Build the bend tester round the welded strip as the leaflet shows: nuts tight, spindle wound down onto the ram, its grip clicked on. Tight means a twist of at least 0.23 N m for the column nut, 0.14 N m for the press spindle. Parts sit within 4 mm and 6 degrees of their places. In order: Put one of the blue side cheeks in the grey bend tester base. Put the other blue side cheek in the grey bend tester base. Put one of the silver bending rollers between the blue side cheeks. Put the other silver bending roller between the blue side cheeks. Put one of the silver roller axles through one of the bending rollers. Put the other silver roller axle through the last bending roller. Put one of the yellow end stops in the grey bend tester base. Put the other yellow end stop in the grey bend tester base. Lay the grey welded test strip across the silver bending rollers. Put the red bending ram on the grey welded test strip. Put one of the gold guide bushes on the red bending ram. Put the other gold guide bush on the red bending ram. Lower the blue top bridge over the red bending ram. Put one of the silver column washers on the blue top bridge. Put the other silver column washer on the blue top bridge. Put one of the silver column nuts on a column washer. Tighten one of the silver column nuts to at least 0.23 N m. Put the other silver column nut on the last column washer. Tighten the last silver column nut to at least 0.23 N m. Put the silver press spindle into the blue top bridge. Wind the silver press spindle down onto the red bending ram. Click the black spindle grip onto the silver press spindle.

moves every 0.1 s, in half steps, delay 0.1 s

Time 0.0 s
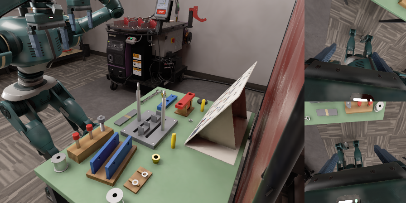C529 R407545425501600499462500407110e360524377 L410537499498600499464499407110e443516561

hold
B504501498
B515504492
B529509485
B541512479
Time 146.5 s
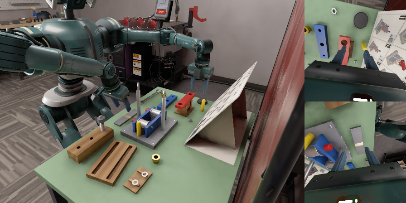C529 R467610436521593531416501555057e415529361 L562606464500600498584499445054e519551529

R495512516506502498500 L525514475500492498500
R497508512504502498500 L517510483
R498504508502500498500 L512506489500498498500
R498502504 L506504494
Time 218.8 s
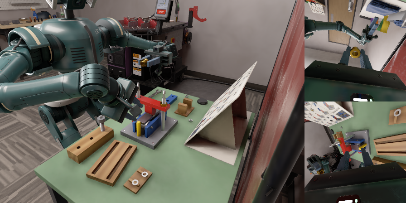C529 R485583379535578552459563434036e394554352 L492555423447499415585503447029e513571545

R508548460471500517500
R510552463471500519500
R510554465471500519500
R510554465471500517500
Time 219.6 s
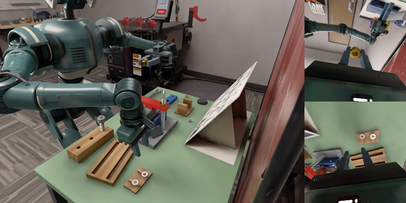C529 R490607362509599513448516416036e411552357 L492555423447499415585503447029e513571545

R507540480481500513500
R505528484484500509500
R503518488488500505500
R502512494494500502500
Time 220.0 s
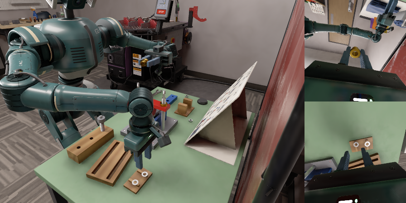C529 R491614359502600501447502415036e417553360 L492555423447499415585503447029e513571545

R502506498498500502500
R502502498
R500500498498500500500
hold
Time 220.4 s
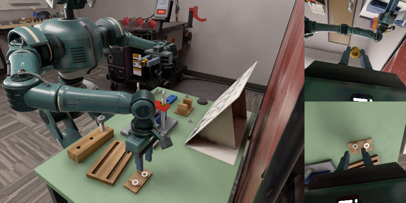C529 R491615358501600499447500415036e417553360 L492555423447499415585503447029e513571545

R500500500
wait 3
L498502500504500498500
L498504500510500496500
L498506500514500491500
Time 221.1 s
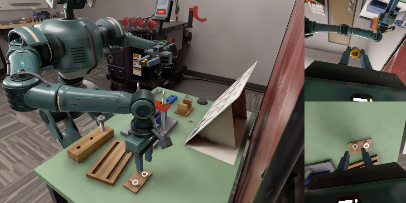C529 R491615358501600499447500415036e417553360 L492555423447501415585504447029e513569545

L496508500517500487500
L494510500523500487500
L492512500525500485500
L494512502525500483500
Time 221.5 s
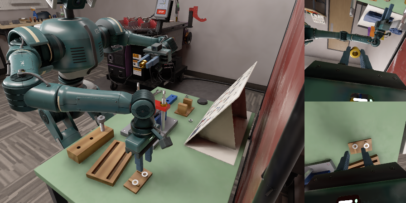C529 R491615358501600499447500415036e417553360 L491557423448516416585504448029e515561545

L494512502525500483500
L494512502527500483500
L494512502527500483500
L496510502525500483500
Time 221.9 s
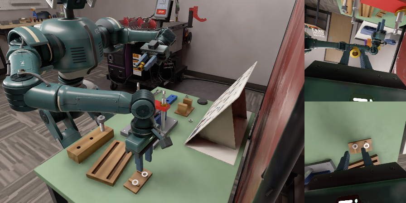C529 R491615358501600499447500415036e417553360 L489561423452542423586503448029e517548542

L496510502525500483500e503450478
L496510504525500483500
L496510504525500483500
L496510504527498483500
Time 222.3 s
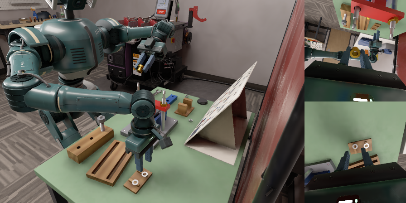C529 R491615358501600499447500415036e417554360 L489563424459562433586502449029e518538536

L496510504527498485500
L496508504525500485500
L496508504525500483500
L496510506525500483500
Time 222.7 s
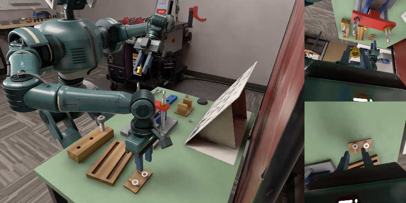C529 R491615358501600499447500415036e417553360 L488565425467577445586502450029e517531530

L496508506525500483500
L498506506525500483500
L496508506525500483500
L496510506527500485500e484462455
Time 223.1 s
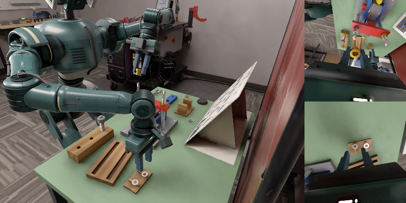C529 R491615358501600499447500415036e417554360 L487568427479591464587500450029e515521519

L496510504527500485500
L498514504525502483500
L498518504525500483500
L498516504521500485500
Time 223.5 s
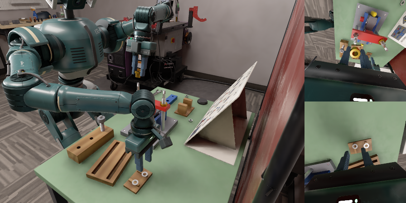C529 R491615358501600499447500415036e417553360 L487571429491598484586499449029e511515509

L498514502518500489500
L500512502514500491500
L500508502508500494500
L498504500504500498500
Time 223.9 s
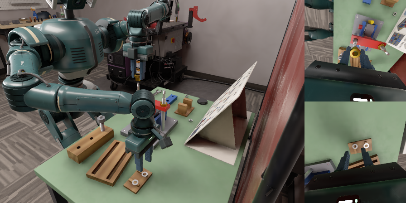C529 R491615358501600499447500415036e417553360 L487574429500600496586498449029e508513503

L500502500504500498500
L500502500
hold
hold
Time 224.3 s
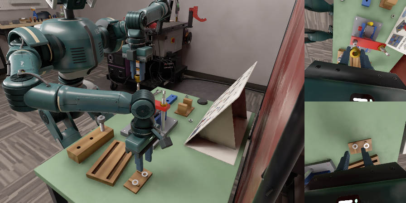C529 R491615358501600499447500415036e417553360 L487574429501600498586498449029e508513502

hold
L500504500
L500508502
L500514502
L500520502
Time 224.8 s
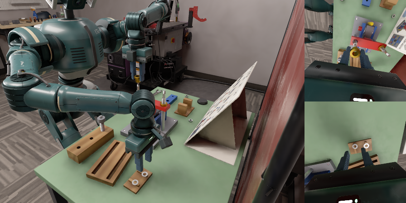C529 R491615358501600499447500415036e417553360 L487575430501600498586498449029e508514502

L500524500
L500524500
L500522500
L500520500
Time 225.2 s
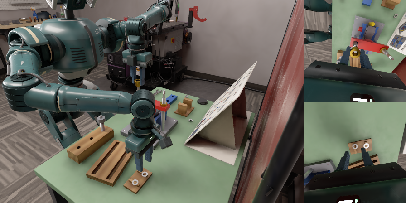C529 R491615358501600499447500415036e417553360 L487581430501600498586498449029e509516501

L500514500
L500508500
L500504500
L500504500
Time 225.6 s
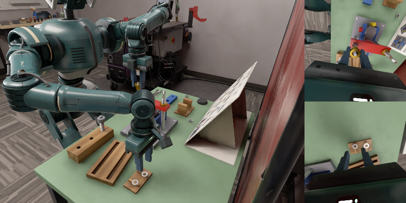C529 R491615358501600499447500415036e417553360 L487583430501600498586498449029e509517501

hold
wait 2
L500500500
L500502500
L500506500
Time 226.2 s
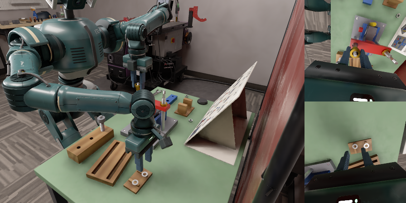C529 R491615358501600499447500415036e417553360 L487584430501600498586498449029e510518501

L500510500
L500510500
L500512498
L500514498
